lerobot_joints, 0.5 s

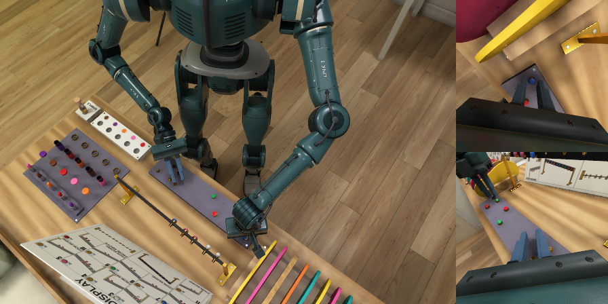R joints -5 35 -49 108 -31 -28 -122, 385 -88 32, 78 40 -49, 46 -89 0, 17. L joints 60 22 -83 60 68 -72 -124, 536 155 24, 0 -1 -100, 28 -96 1, 21. Torso joints 479. Base. Camera 808 174 1037, -47 -10 -88, -16 99 -3
{"right_j1.pos": -5.4, "right_j2.pos": 35.0, "right_j3.pos": -48.8, "right_j4.pos": 108.4, "right_j5.pos": -30.9, "right_j6.pos": -28.2, "right_j7.pos": -122.0, "right_grip.pos": 16, "left_j1.pos": 59.8, "left_j2.pos": 21.6, "left_j3.pos": -83.2, "left_j4.pos": 59.7, "left_j5.pos": 67.8, "left_j6.pos": -71.7, "left_j7.pos": -123.7, "left_grip.pos": 19, "t1.pos": 478.8, "forward.pos": 0.0, "left.pos": 0.0, "turn_left.pos": 0.0}

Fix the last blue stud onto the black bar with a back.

{"right_j1.pos": -5.4, "right_j2.pos": 35.5, "right_j3.pos": -47.5, "right_j4.pos": 105.4, "right_j5.pos": -31.7, "right_j6.pos": -24.6, "right_j7.pos": -120.4, "right_grip.pos": 15, "left_j1.pos": 58.9, "left_j2.pos": 20.8, "left_j3.pos": -83.2, "left_j4.pos": 58.0, "left_j5.pos": 67.5, "left_j6.pos": -70.5, "left_j7.pos": -124.6, "left_grip.pos": 19, "t1.pos": 478.9, "forward.pos": -0.1, "left.pos": -0.1, "turn_left.pos": 0.0}
